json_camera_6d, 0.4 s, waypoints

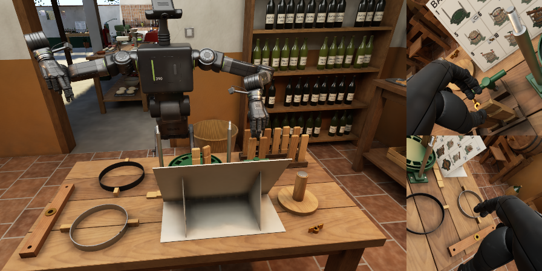R -557 -163 973, 2 89 45, 71 31 -63, 96, tips 15 -12 123, 23 106 124, 6 106 125, -10 40 66, -21 39 60. L 221 -12 1060, 2 89 45, -9 -44 89, 24, tips 15 -27 124, 24 -66 126, 6 -66 125, -10 -40 66, -22 -39 60. Base. Camera 664, -2 -89 -45
{"right": {"position": [-0.557, -0.163, 0.973], "rotation": [0.705, -0.334, 0.626, 0.709, 0.307, -0.635], "gripper": 0.096, "thumb": [0.015, -0.012, 0.123], "index": [0.023, 0.106, 0.124], "middle": [0.006, 0.106, 0.125], "ring": [-0.010, 0.040, 0.066], "little": [-0.021, 0.039, 0.060]}, "left": {"position": [0.221, -0.012, 1.060], "rotation": [-0.996, 0.058, -0.073, -0.091, -0.444, 0.891], "gripper": 0.024, "thumb": [0.015, -0.027, 0.124], "index": [0.024, -0.066, 0.126], "middle": [0.006, -0.066, 0.125], "ring": [-0.010, -0.040, 0.066], "little": [-0.022, -0.039, 0.060]}, "base": [0.000, 0.000, 0.000]}

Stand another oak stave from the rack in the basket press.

{"right": {"position": [-0.557, -0.163, 0.973], "rotation": [0.705, -0.334, 0.626, 0.709, 0.307, -0.635], "gripper": 0.096, "thumb": [0.015, -0.012, 0.123], "index": [0.023, 0.106, 0.124], "middle": [0.006, 0.106, 0.125], "ring": [-0.010, 0.041, 0.066], "little": [-0.022, 0.039, 0.060]}, "left": {"position": [0.219, 0.014, 1.071], "rotation": [-0.996, 0.057, -0.063, -0.082, -0.452, 0.888], "gripper": 0.017, "thumb": [0.015, -0.031, 0.124], "index": [0.024, -0.062, 0.126], "middle": [0.006, -0.062, 0.125], "ring": [-0.010, -0.041, 0.066], "little": [-0.021, -0.039, 0.060]}, "base": [0.000, 0.000, 0.000]}
